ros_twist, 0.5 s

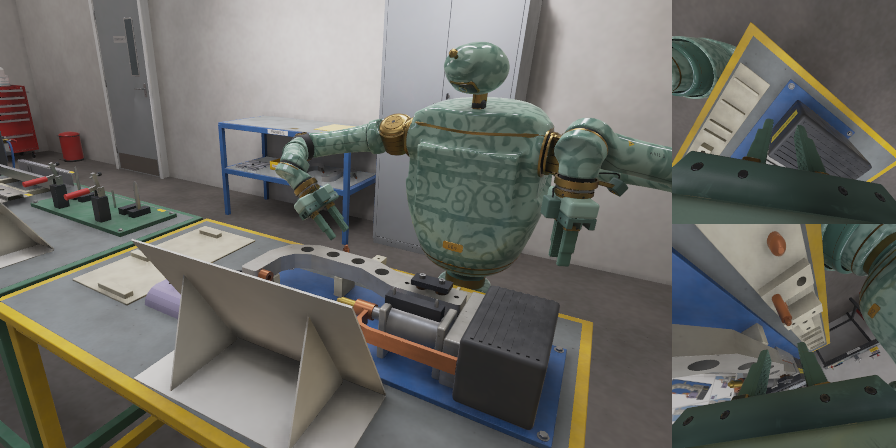R 415 -223 120, -4 70 -71, -97 15 21, 38. L 423 300 205, 0 0 -100, 87 50 0, 30. Base. Camera 1274 388 545, -76 -54 -36, -59 81 2

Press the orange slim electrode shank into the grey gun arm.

right_twist: {linear: {x: -0.035, y: -0.024, z: -0.089}, angular: {x: 0.04, y: -0.37, z: 0.40}}
right_gripper: {position: 0.038}
left_twist: {linear: {x: 0.000, y: 0.000, z: 0.000}, angular: {x: 0.00, y: 0.00, z: 0.00}}
left_gripper: {position: 0.030}
cmd_vel: {linear: {x: 0.000, y: 0.000}, angular: {z: 0.000}}
